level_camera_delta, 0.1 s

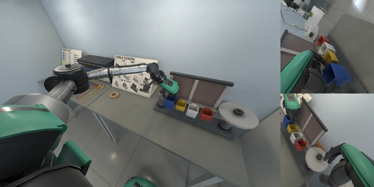R 434 265 151, 0 98 17, -3 -17 98, 35, tips 15 22 125, 24 72 126, 6 72 125, -10 40 66, -21 39 59. L 151 399 401, 16 97 21, -86 3 51, 29, tips 15 -16 124, 15 -77 125, 6 -44 64, -10 -41 58, -21 -40 53. Base. Head 32 34. Camera 548, -5 65 75, 100 8 0

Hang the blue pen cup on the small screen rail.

R500500500t500500500i500500500m500500500r500500500l500500500 L500501501499500500486t501493499i501507499m500500500r500500500l500500500
